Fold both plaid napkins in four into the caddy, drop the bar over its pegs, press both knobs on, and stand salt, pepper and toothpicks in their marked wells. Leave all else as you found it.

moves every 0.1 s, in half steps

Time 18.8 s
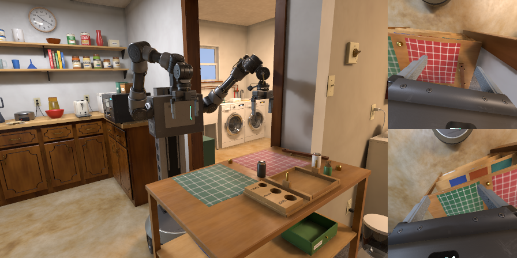C512 R487537517500600500590500543110e429452556 L594543554500600500590500543110e586471617

hold
R500496500 L500496500
R500486500e500488500 L500486500e500488500
R500474500e500472500 L500474500e500472500
R498460500e500458500 L498460500e500460500
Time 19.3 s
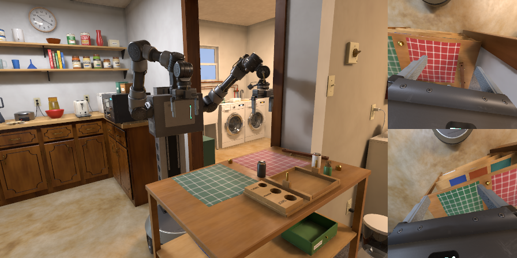C512 R487535517500600500590500543110e429450556 L594540554500600500590500543110e585468617

R498450502e500454502 L498450502e498452500
R500442502e498452504 L500442500e494450499
R500448500e500454502 L500448500e496452498
R500454500e500454500 L500452500e500454500
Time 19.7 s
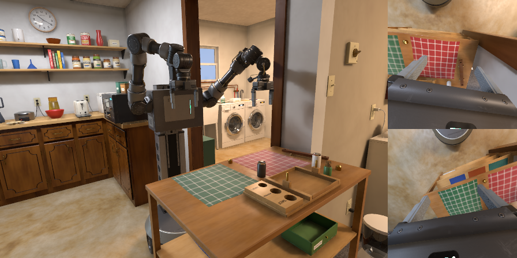C512 R487525517500600500590500543110e429440557 L594531554500600500590500543110e585459617

R500454500e500454500 L500454500e500454500
R500456500e500454500 L500456500e500456500
R500456500e500456500 L500456500e500456500
R498458500e500456498 L498456500e502456500
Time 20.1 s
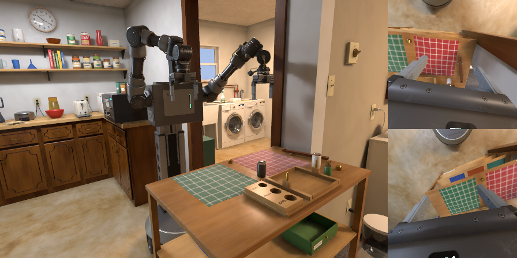C512 R487515517500600500590500543110e429431557 L594521554500600500590500543110e585450617

R500454500e500454500 L500454500e500454500
R500454500e500454500 L500454500e500454500
R500454500e500454500 L500454500e500454500
R500454500e500454500 L498454500e500454500
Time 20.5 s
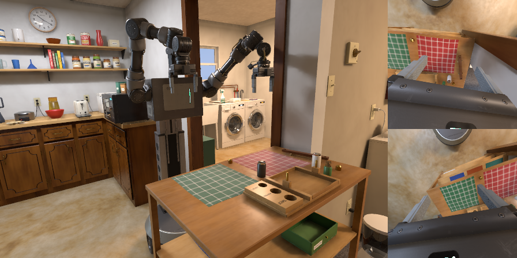C512 R487507517500600500590500543110e429422557 L594512554500600500590500543110e585440617

R500456500e500454500 L500456500e502456500
R500462500e500456496 L500462500e504458502
R498476500e501466494 L500474500e506468501
R500488500
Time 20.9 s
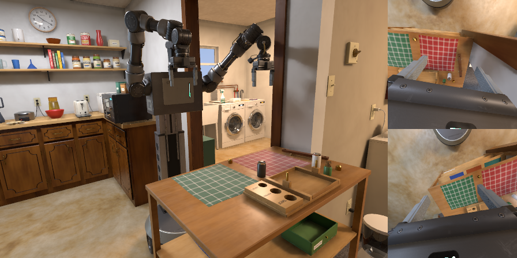C512 R487499517500600500590500543110e429413556 L594504554500600500590500543110e585432617

L500498500
hold
hold
hold
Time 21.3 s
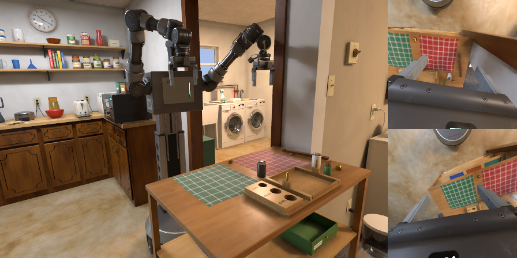C512 R487498517500600500590500543110e430413556 L594504554500600500590500543110e586432617

R498500500500528500500e490506479 L491510495500512500496
R498500500500558500500e483514458 L485524488500524500492
R500500498500588500500e480524444 L480532480500530500500
R500500498500606500500e484532439 L480532478500532500496
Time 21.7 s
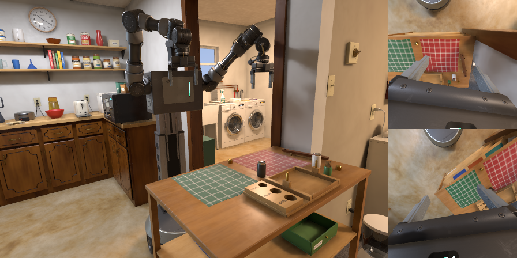C512 R487498517500600500600500510110e427415550 L591507552500600500595500531102e586433615

R500500500500616500500 L478532480500532500500
R498500502500618500500 L478530482500532500495
R500500502500618500500 L478530486500530500500
R500498502500616500500 L480530486498530500496
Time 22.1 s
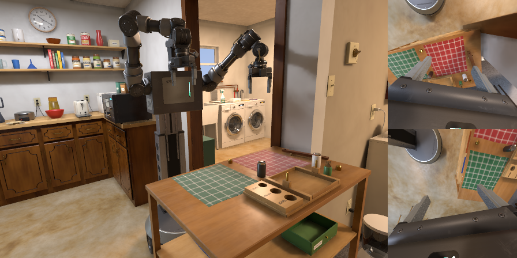C512 R487498517500600500582500442110e425420541 L588513549500600500599500512093e586435611

R500500500500618500500 L482532482500530500500
R500500500500618500500 L482530480500532500496
R500500500500618500500 L480532480500532500500
R500500500500618500500e501508490 L478532482498532500496e506522479
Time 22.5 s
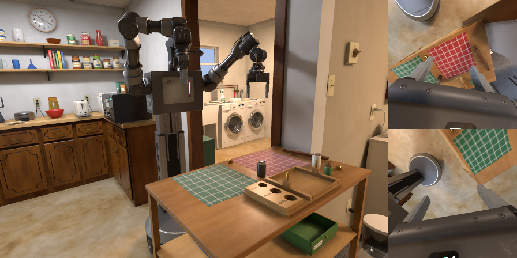C512 R487498517500600500504500400110e425424536 L584520545500600500599500488085e585438607

R500500500500618500500e502500498 L478530484500530500500e506522477
R500500502500618500500e500496504 L480530484500530500496
R500500502500618500500e500500500 L480532484500530500500e501522476
R498500500502618500500e500500502 L480532482500532500496e506528477
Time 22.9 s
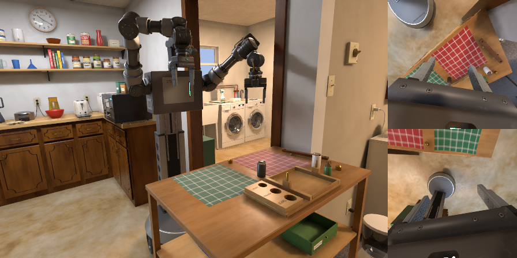C512 R487498517500600500429499429110e425424536 L579527541500600500594500467077e586442602

R500498498502618500500 L480532482500532500500
R500498500500620500500e500500500 L480532480500532500496
R500500500500618500500e501496506 L480530482500530500500
R498500502500616500500e501496506 L480530484498530500496
